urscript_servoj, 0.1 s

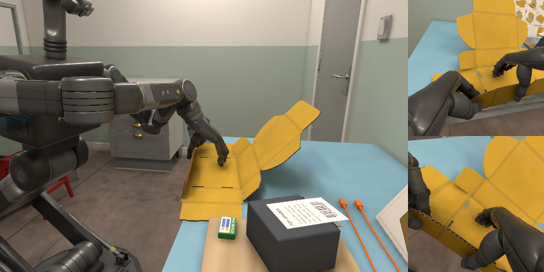R joints 101 8 -95 88 69 -69 65, 514 97 27, -18 0 -98, 91 37 -17, 85, tips 15 -3 124, 21 96 125, 4 97 125, -12 97 122, -28 98 106. L joints 20 45 -5 134 50 -77 72, 450 191 45, 11 -66 -74, -95 -28 10, 0, tips 16 -37 124, 21 -51 126, 4 -50 125, -13 -48 122, -27 -49 110. Torso joints 180. Base. Camera 797 -708 356, -32 90 -29, 94 34 0
servoj([1.7713, 0.1415, -1.6601, 1.5386, 1.2053, -1.1984, 1.1297]) # right
rq_move(30) # right
set_thumb([0.015, -0.003, 0.124]) # right
set_index([0.021, 0.096, 0.125]) # right
set_middle([0.004, 0.097, 0.125]) # right
set_ring([-0.012, 0.097, 0.122]) # right
set_little([-0.028, 0.098, 0.106]) # right
servoj([0.3563, 0.7896, -0.0897, 2.3451, 0.8746, -1.3394, 1.2605]) # left
rq_move(255) # left
set_thumb([0.016, -0.037, 0.124]) # left
set_index([0.021, -0.051, 0.126]) # left
set_middle([0.004, -0.050, 0.125]) # left
set_ring([-0.013, -0.048, 0.122]) # left
set_little([-0.027, -0.049, 0.110]) # left
set_torso([0.180])
set_base([0.000, 0.000, 0.0000])

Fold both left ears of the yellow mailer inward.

servoj([1.7749, 0.1423, -1.6545, 1.5357, 1.2191, -1.2064, 1.1217]) # right
rq_move(37) # right
set_thumb([0.015, -0.002, 0.124]) # right
set_middle([0.004, 0.095, 0.126]) # right
servoj([0.3428, 0.7957, -0.0751, 2.3435, 0.8872, -1.3266, 1.2483]) # left
set_thumb([0.017, -0.054, 0.118]) # left
set_index([0.020, -0.040, 0.122]) # left
set_middle([0.004, -0.046, 0.123]) # left
set_ring([-0.012, -0.045, 0.120]) # left
set_little([-0.027, -0.049, 0.109]) # left
set_base([0.000, 0.000, -0.0001])
